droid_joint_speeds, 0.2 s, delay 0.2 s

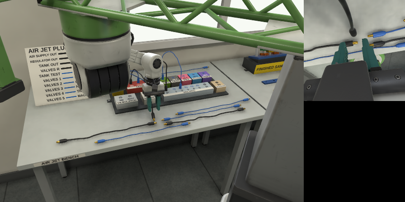R joints 34 84 118 86 -99 -66 -70, 406 -433 70, -14 16 -98, -73 -69 -1, 32. Torso joints 488. Base. Camera -5 390 755, 37 -73 -57, -88 -47 2

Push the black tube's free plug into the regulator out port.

[0.00, -0.16, 0.00, -0.23, -0.09, -0.06, 0.28, 0.71, -0.001, 0.000, 0.000, 0.00]
